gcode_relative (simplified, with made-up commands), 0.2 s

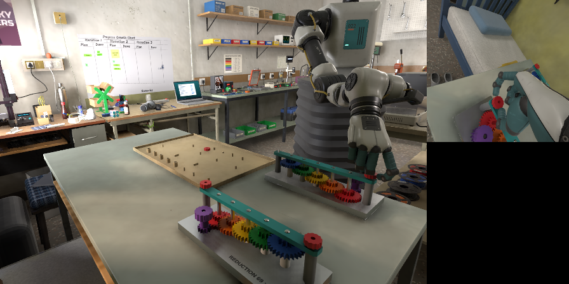R 653 -206 906, 0 -2 -100, 97 -25 0, 6, tips 5 32 106, 30 61 108, 6 45 71, -10 42 62, -21 40 56. Base. Camera 1183 -528 1160, -95 -4 -30, -4 100 -3

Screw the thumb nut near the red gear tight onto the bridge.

G91 G1 X0.0 Y0.0 Z0.0 A0.0 B0.0 C0.0 S0.0
M100 (thumb) 1.8 2.6 0.0
M100 (index) -1.5 -2.7 -0.9
